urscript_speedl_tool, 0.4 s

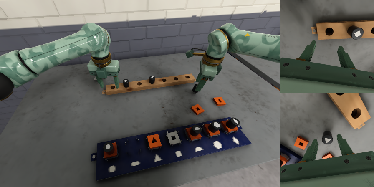R 275 375 387, 1 100 0, 32 -1 95, 52. L -141 368 373, 1 100 0, 100 -1 -7, 60. Base. Head 0 49. Camera 441, 0 75 66, 100 0 0

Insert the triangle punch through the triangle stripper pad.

speedl(in_tool([0.000, 0.000, 0.049, 0.00, 0.00, 0.00]), a=5) # right
rq_move(134) # right
speedl(in_tool([0.000, 0.000, 0.000, 0.00, 0.00, 0.00]), a=5) # left
rq_move(116) # left
set_base([0.000, 0.000, 0.000])
set_head([0.00, 0.00])
